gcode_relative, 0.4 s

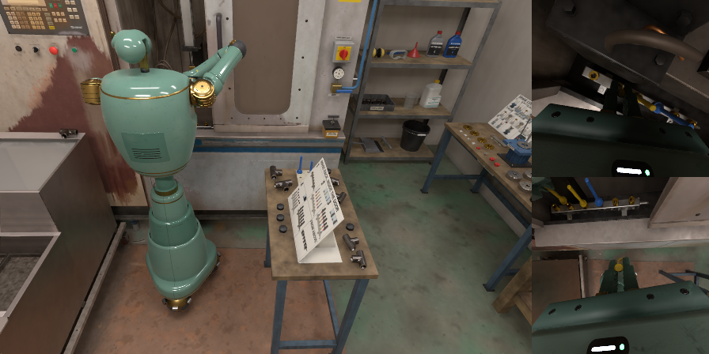R 359 -131 1176, 42 7 -91, 17 -98 0, 11. L 608 111 1032, 41 11 -90, 26 -97 0, 11. Base. Camera -1391 -440 1991, 79 -6 -61, -5 -100 3

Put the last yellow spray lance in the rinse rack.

T1 G91 G1 X0.0 Y0.0 Z0.0 A0.0 B0.0 C0.0 S0.0
T2 G91 G1 X-0.4 Y-0.2 Z-9.1 A0.0 B0.0 C0.0 S0.2
